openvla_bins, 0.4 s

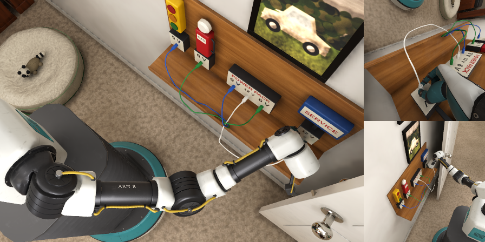R 385 66 1005, 75 -10 66, -65 -32 69, 0, tips 16 36 124, 19 57 126, 7 45 63, -10 43 56, -22 42 51. Base. Camera 1105, -7 -32 -95

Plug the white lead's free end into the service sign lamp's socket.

130 126 128 128 128 128 0 128 128 128 129 127 127 128 128 128 128 128 128 128 128 128 128 128 128
